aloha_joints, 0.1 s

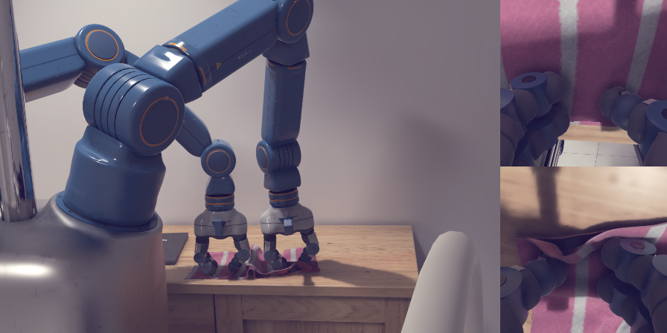R joints 28 49 0 109 -68 24 -62, 408 -348 27, 1 -8 -100, -13 99 -8, 22, tips 0 -23 116, 15 21 118, -15 22 118. L joints -33 83 12 77 136 -43 -8, 385 -208 25, -1 2 -100, 12 -99 -2, 22, tips 0 23 116, 15 -22 117, -15 -22 117. Torso joints 252. Camera -969 -538 496, 96 19 -19, 18 -98 -5
[-0.585, 1.450, 0.201, 1.351, 2.372, -0.744, -0.136, 0.19, 0.000, 0.023, 0.116, 0.015, -0.022, 0.117, -0.015, -0.022, 0.117, 0.484, 0.851, 0.008, 1.907, -1.182, 0.413, -1.075, 0.19, 0.000, -0.023, 0.116, 0.015, 0.021, 0.118, -0.015, 0.022, 0.118, 0.252]

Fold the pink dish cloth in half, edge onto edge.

[-0.583, 1.463, 0.201, 1.339, 2.370, -0.742, -0.138, 0.21, 0.000, 0.024, 0.116, 0.015, -0.022, 0.118, -0.015, -0.022, 0.118, 0.483, 0.862, 0.002, 1.899, -1.189, 0.407, -1.069, 0.19, 0.000, -0.023, 0.116, 0.015, 0.022, 0.118, -0.015, 0.022, 0.118, 0.252]
